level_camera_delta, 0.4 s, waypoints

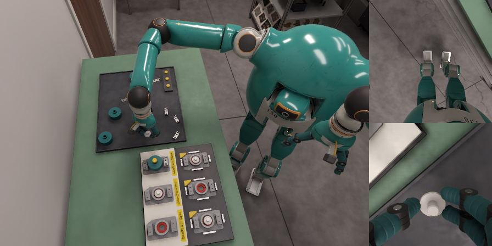R -144 845 480, 0 100 1, -87 -1 49, 21, tips 0 -19 146, 12 19 147, -12 19 147. L 356 609 279, 0 100 0, -87 0 49, 126, tips 0 75 145, 12 -74 147, -12 -74 147. Base. Camera 916, 0 85 53, 100 -1 0

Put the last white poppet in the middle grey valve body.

R609476385500532500485t500503499i500497499m500498500 L500500500 B500500500
